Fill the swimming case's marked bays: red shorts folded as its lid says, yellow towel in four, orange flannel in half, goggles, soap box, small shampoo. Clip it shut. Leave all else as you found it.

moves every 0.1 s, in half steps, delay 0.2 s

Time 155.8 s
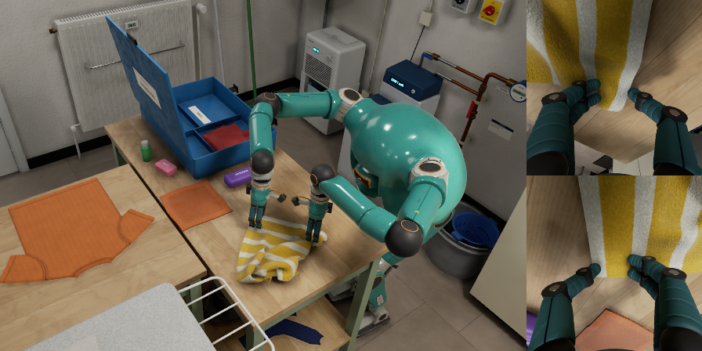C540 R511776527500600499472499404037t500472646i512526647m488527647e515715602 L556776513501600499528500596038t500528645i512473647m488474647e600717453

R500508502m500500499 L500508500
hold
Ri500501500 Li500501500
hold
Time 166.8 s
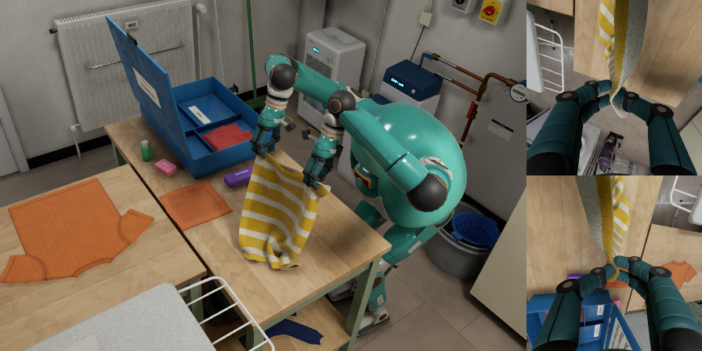C540 R512706530479596480432471432000t500494642i512507644m488509644e527679610 L547706496479596480568529568000t500508642i512489646m488491644e609683463

R515448518490508512500 L505446507488508512500
R517452517488508514500 L509450506488506514500e516476511
R521452514488506514500 L511452506488506514500t500477486e522474510
R521452514490506514500 L512452508488508514500e520474511
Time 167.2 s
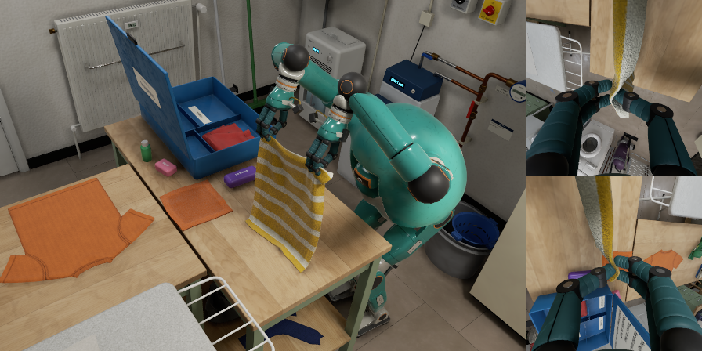C540 R515694533469592475430460440000t500494642i512507644m488509645e530674614 L548694497469591474570540559000t500507642i512489646m488491644e610678466

R519452517490508514500 L510452510490508514500e519476513
R517454517488508512500e519476525 L508450509490506514500e517478513
R517460515490506512500i500481490 L507452507490506512500e513480514
R510474510 L505470505493504507500
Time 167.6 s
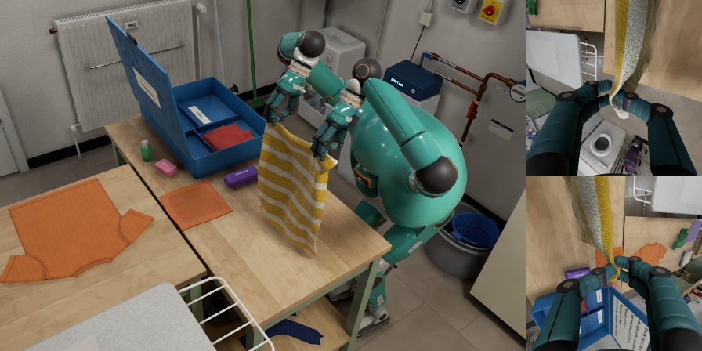C540 R519683536458586470432448448000t500494642i512507644m488509645e534669619 L550683498458585469568552552000t500507641i512489646m488491644e614673468

R503492504498500502500m500479489
hold
hold
hold
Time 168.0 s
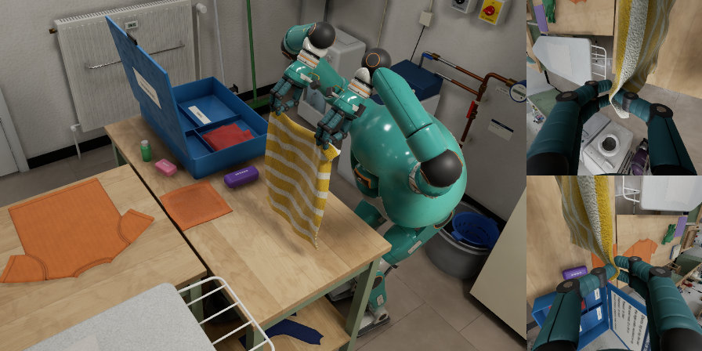C540 R521679538454583467434444451000t500494642i512507644m488509645e535667621 L550678499454582466566557549000t500507641i512489646m488491645e615672470

hold
hold
R500500500
hold
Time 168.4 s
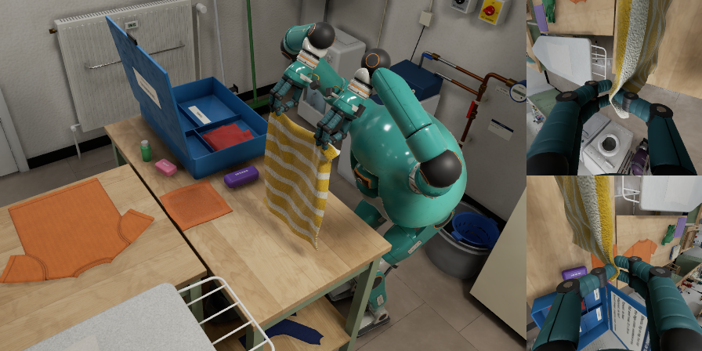C540 R521679538454583467434444451000t500494642i512507644m488509645e535667621 L550678499454582466566557549000t500507641i512489646m488491645e615672470

hold
hold
hold
hold
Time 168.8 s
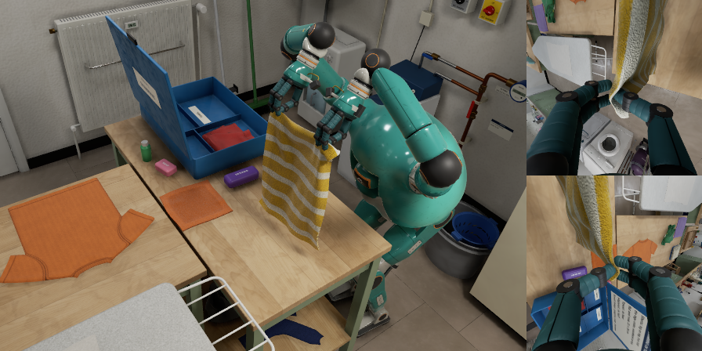C540 R521679538454583467434444451000t500494642i512507644m488509645e535667621 L550678499454582466566557549000t500507641i512489646m488491645e615672470

hold
hold
hold
hold
